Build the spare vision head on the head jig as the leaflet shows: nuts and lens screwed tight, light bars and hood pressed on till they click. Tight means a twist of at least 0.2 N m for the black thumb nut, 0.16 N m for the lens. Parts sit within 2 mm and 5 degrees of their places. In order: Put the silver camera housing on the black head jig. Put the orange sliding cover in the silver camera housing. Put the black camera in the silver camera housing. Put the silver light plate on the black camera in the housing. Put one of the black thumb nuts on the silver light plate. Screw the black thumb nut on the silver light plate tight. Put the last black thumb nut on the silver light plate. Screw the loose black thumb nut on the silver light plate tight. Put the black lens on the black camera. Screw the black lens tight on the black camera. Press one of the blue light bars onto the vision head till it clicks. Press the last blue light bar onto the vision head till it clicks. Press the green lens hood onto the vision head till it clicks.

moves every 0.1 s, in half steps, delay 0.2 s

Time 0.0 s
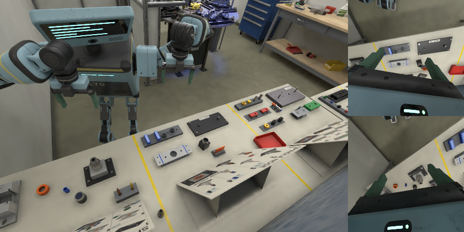C548 R418625368500600500600500507110e346600375 L512618406500600501600500506110e544582474

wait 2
L504502501
L507502504500498500500
L513504507500496500500
L516506508498494501500e504512516
L520508509498494501500e505516520
L524510512498494501500e508520518
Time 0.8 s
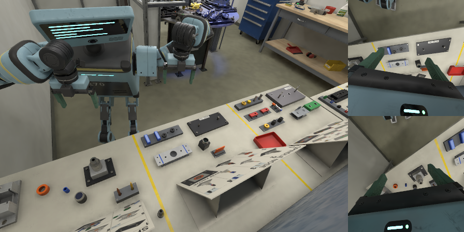C548 R418625368500600500600500507110e346600375 L514619407500600501600500508110e544584475

L526514513500494502500e510524519
L527516515500492502500e512530519
L527520515500492502500e512534519
L527522515499494504500
L527526515499494504500
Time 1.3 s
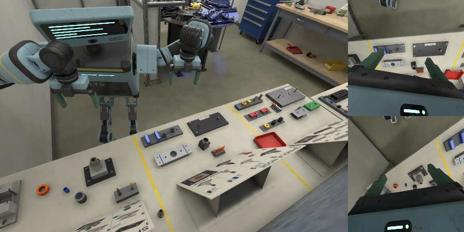C548 R418625368500600500600500507110e346600375 L521623411498600499599502515110e547590480

L526528513499494504500e515544516
L522532510499496504500e516548510
L521534507499498504500e515548506
L517534506501498502500e514548501
L512534503501500502500e514546495
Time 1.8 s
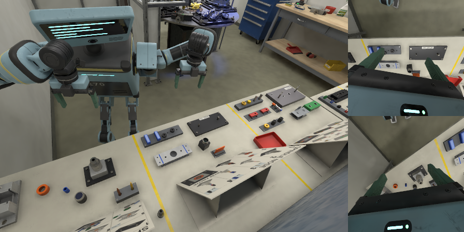C548 R418625368500600500600500507110e346600375 L528630414494600497598507519110e550602485

L508534500e513546489
L507532498501502502500e513546489
L504530493502504500500e512540484
L500528490500504498500e511536482
L499526489500506498500e510536478
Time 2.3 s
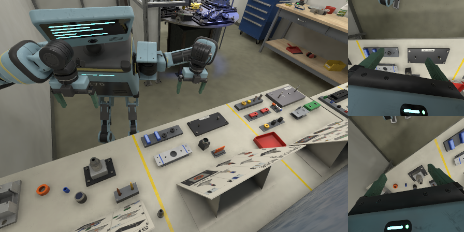C548 R418625368500600500600500507110e346600375 L530638414492600498598509519110e554614484

L497522489500506498500e508528477
L497520489501506496500e507524479
L495518488501506496500e506518477
L495514488501506496500e506518477
L497510489501506496500e505514479
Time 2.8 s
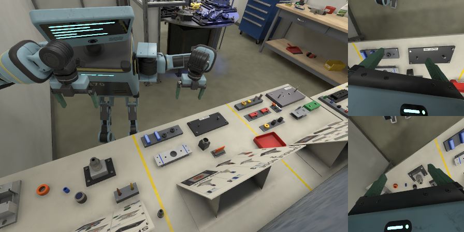C548 R418625368500600500600500507110e346600375 L530646411494600499599506513110e556623478

L497510489501506496500e505512481
L496508491501504496500e502506482
L498506491501504496500e503504486
L498504493499504496500e501502486
L497502495e500502490
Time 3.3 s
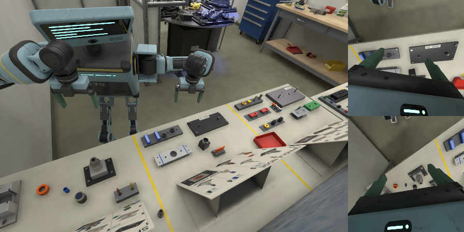C548 R418625368500600500600500507110e346600375 L528648408497600500600503508110e558626473

L499502498500500498500
L500500498
hold
hold
R477510476500512500460e472490505
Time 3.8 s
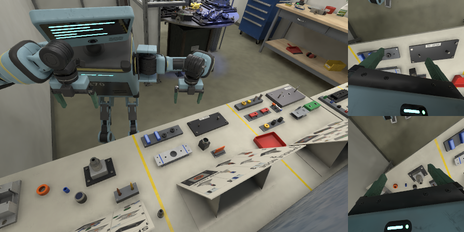C548 R418625368500600500600500507110e346600375 L528649407500600500600500507110e558627471

R452522451500526500460e446482511
R434530434500534500460e434474518
R428534426500536500460e438482517
R426532424500538500500e446504509
R428532424500540500500e456518503
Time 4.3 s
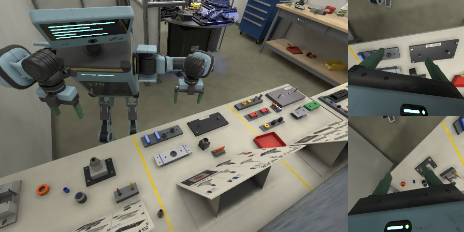C548 R407630357500600500599500487073e337596377 L528649407500600500600500506110e558627471

R428534424500540500500
R426536424500540500500
R426536426500538500500
R426534424500538500500
R428534424500538502500
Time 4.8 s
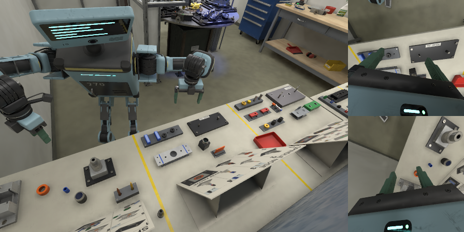C548 R387639336500600500588500452054e325601378 L528649407500600500600500507110e558627471

R428536424500540502500
R428538426500540502500
R430542427498538500500
R435546432498536500500
R443550438500534502500
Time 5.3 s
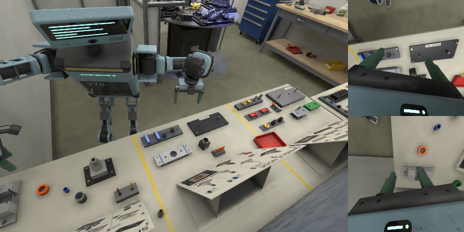C548 R368649315500600501564501424054e323607377 L528648407500600500600500507110e558627471

R461548457500528502500
R481540477498518501500
R494522490498510500500
R499508498
hold
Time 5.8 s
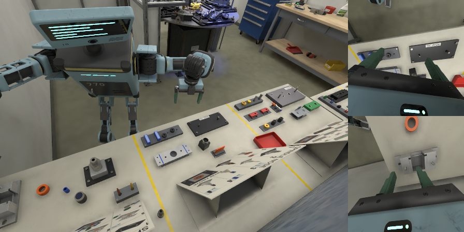C548 R356661304500600500544500410054e326614374 L528649407500600500600500507110e558627471

hold
hold
R500520498
R501540496
R501550496
R500548498
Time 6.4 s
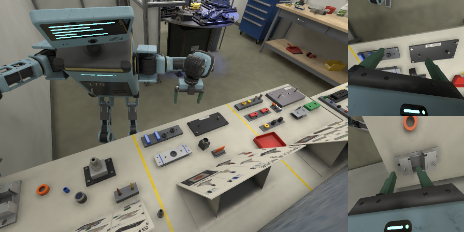C548 R356664303500600500543500410054e326615374 L528648407500600500600500507110e558627471

R500546500e496514499
R502544500
R502532500
R500522500
hold
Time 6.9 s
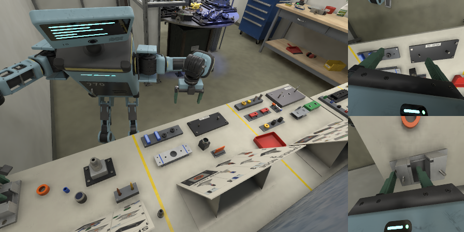C548 R357676303500600500543500410054e325620374 L528649407500600500600500507110e558627470

hold
R500500500500500500460
R500500500500500500460
R500500500500500500460
R500500500500500500467
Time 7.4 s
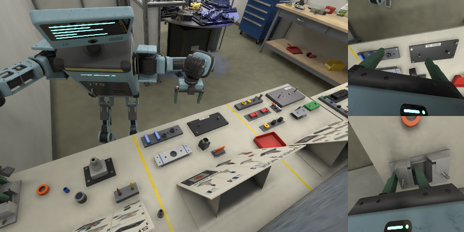C548 R357678303500600500543500410038e325622374 L528649407500600500600500507110e558627470

hold
hold
R509476513500492500500
R520450528500482500500
R536434546498476500500
R548434564498474500500
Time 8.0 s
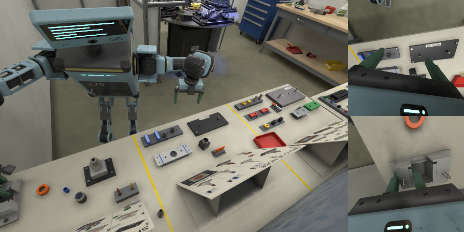C548 R358676305500600501546501411033e324621374 L528649407500600500600500507110e558627470

R555446576498470500500
R555456578499470498500
R555462578499470498500
R557464578499470498500
R558464581499470498500
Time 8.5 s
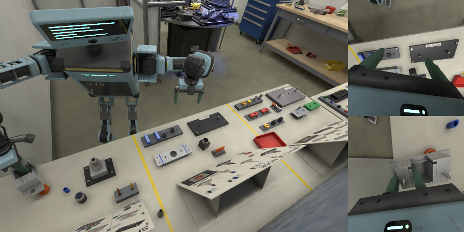C548 R371663323499600501568501427033e317614378 L528649407500600500600500507110e558627471

R559466579499472498500e503474505
R561466579498472500500
R560468581500470498500
R558468581500470498500
R559472579499470498500
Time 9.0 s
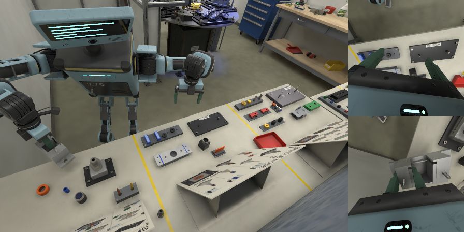C548 R386656345499600500586501448033e317608379 L528649407500600500600500507110e558627470

R555482576499472498500
R551494568499476498500
R535508548500482498500e520494495
R522516528500486498500
R510510511
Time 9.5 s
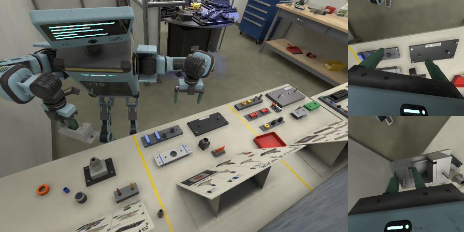C548 R400653365499600500596501472033e323605378 L528649407500600500600500507110e558627470

hold
hold
hold
R500496500499500496500
hold
B500503502
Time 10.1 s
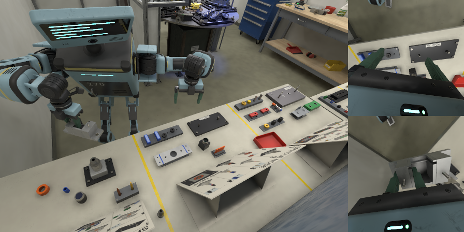C548 R402655367499600500597501476033e325605377 L528649407500600500600500507110e558627471

B501507505
R504494501 B502511507
B502514509
B502517511
B503520513
